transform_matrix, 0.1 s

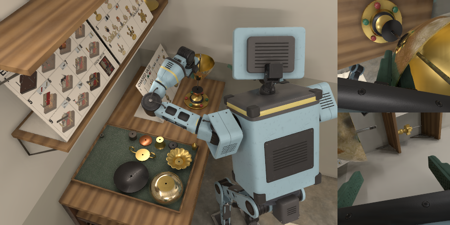R 477 -34 341, 62 70 34, -23 -25 94, 110. L 517 192 254, 22 -33 -92, 51 -76 40, 8. Base. Camera -591 700 1274, 64 -21 -74, -32 -95 -1
right matrix: -0.748 -0.226 0.624 0.477 0.664 -0.254 0.704 -0.034 -0.001 0.941 0.340 0.341; gripper: 0.110
left matrix: 0.834 0.506 0.219 0.517 0.552 -0.764 -0.334 0.192 -0.001 0.399 -0.917 0.254; gripper: 0.008
base: 0.000 0.000 0.000

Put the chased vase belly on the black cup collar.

right matrix: -0.748 -0.226 0.624 0.477 0.664 -0.254 0.704 -0.034 0.000 0.940 0.340 0.341
left matrix: 0.833 0.506 0.226 0.517 0.554 -0.760 -0.339 0.192 0.001 0.407 -0.913 0.237; gripper: 0.000
